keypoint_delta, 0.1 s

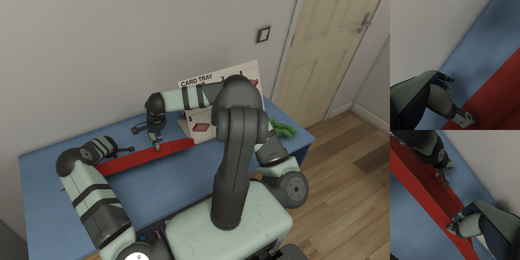R -141 731 635, 19 91 -38, -40 42 81, 0, tips 12 33 104, 15 42 105, 4 43 105, -11 42 102. L -357 896 734, -3 100 7, 43 8 -90, 58, tips 13 8 103, 13 -89 104, 5 -37 62, -8 -33 55. Base. Camera 911, 0 71 71, 100 0 0

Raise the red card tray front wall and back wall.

R500500500499500501499500501t503520492i501489495m500496498r501495497 L500503499498501506502500498t501499500i500500500m500500500r500500500 B500500500
